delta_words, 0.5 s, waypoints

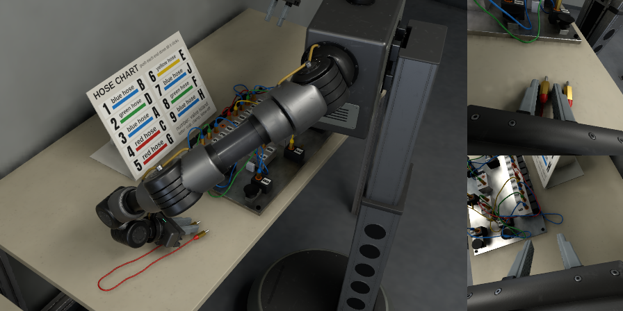R 150 988 1795, -38 82 -44, -75 0 66, 40. L -104 1218 1067, 67 50 55, 63 0 -77, 23. Base. Camera 1232, 1 67 74, 100 -1 0

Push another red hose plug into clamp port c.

R right 0 L down 1 tipaway 0 close 23 B500500500
